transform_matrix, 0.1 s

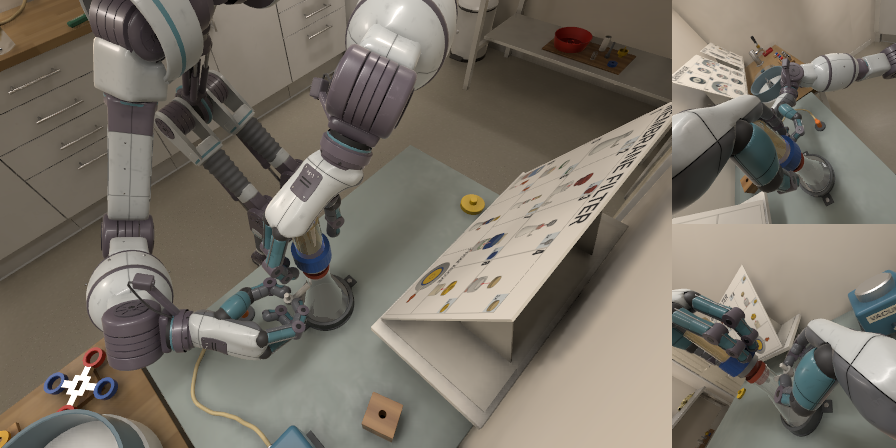R 607 -472 961, 25 93 -26, 97 -26 1, 2, tips 25 42 133, 27 75 135, 9 54 93. L 616 -418 1049, 0 1 -100, 31 95 0, 72, tips 21 -11 153, 30 -104 155, 6 -104 155. Camera 848 -641 1525, -37 47 -80, 86 51 -9
right matrix: 0.062 0.965 0.253 0.607 0.254 -0.261 0.931 -0.472 0.965 0.006 -0.262 0.961; gripper: 0.002; thumb: 0.025 0.042 0.133; index: 0.027 0.075 0.135; middle: 0.009 0.054 0.093
left matrix: -0.950 0.313 -0.003 0.616 0.313 0.950 0.006 -0.418 0.005 0.005 -1.000 1.049; gripper: 0.072; thumb: 0.021 -0.011 0.153; index: 0.030 -0.104 0.155; middle: 0.006 -0.104 0.155

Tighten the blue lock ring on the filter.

right matrix: 0.062 0.965 0.253 0.607 0.254 -0.260 0.931 -0.472 0.965 0.006 -0.262 0.961; thumb: 0.024 0.042 0.133; index: 0.026 0.074 0.135; middle: 0.009 0.054 0.092
left matrix: -0.990 0.143 0.004 0.616 0.143 0.990 0.002 -0.419 -0.004 0.002 -1.000 1.049; gripper: 0.073; middle: 0.005 -0.105 0.155
